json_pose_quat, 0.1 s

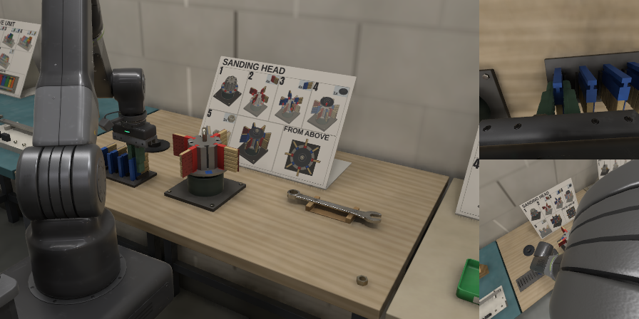R 472 212 41, 0 0 -100, 4 100 0, 11. Base. Camera -416 -582 603, 79 44 -42, 49 -87 1
{"arm": {"position": [0.472, 0.212, 0.041], "rotation": [0.000, -0.021, -1.000, 0.000], "gripper": 0.011}, "base": [0.000, 0.000, 0.000]}

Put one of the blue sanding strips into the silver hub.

{"arm": {"position": [0.472, 0.213, 0.058], "rotation": [0.000, -0.021, -1.000, 0.002], "gripper": 0.000}}
